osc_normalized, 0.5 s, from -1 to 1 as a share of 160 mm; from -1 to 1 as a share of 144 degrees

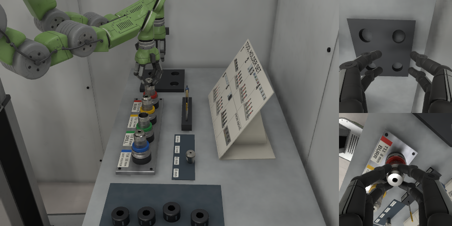R 448 250 131, 0 0 -100, 86 51 0, 9, tips 19 -14 146, 18 12 144, -18 12 144, -18 -11 144. L 485 523 118, 0 0 -100, 6 100 0, 52, tips 18 34 147, 18 -34 147, -18 -34 146, -18 35 147. Base. Camera 532 -1003 812, 0 83 -55, 100 -1 -3

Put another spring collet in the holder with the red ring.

[-0.001, 0.006, 0.019, 0.000, 0.000, 0.000, 0.52, -0.006, -0.045, 0.010, 0.000, 0.057, 0.010, 0.000, 0.061, 0.013, 0.000, -0.067, 0.013, 0.000, 0.000, 0.000, 0.000, 0.000, 0.000, 0.18, 0.000, 0.000, 0.000, 0.000, 0.000, 0.000, 0.000, 0.000, 0.000, 0.000, 0.000, 0.000, 0.000, 0.000, 0.000]
